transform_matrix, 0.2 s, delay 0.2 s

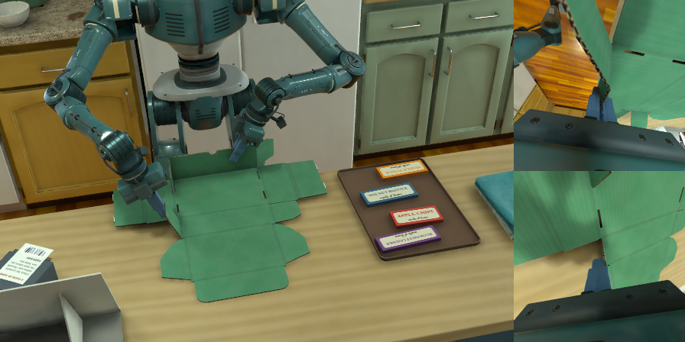R 581 -163 920, 10 38 -92, -3 92 38, 0. L 397 42 927, 2 -50 -87, 100 2 1, 2. Base. Camera 1850 -115 1938, -80 12 -59, 18 98 -4
right matrix: -0.995 -0.031 0.098 0.581 0.009 0.925 0.380 -0.163 -0.102 0.379 -0.920 0.920; gripper: 0.000
left matrix: -0.007 1.000 0.019 0.397 0.865 0.016 -0.501 0.042 -0.501 0.013 -0.865 0.927; gripper: 0.002
base: 0.000 0.000 0.000

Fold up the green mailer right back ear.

right matrix: -0.995 -0.014 0.100 0.581 -0.001 0.992 0.129 -0.125 -0.101 0.128 -0.987 0.925
left matrix: 0.019 0.999 0.046 0.395 0.868 0.006 -0.497 0.043 -0.497 0.050 -0.867 0.909; gripper: 0.000
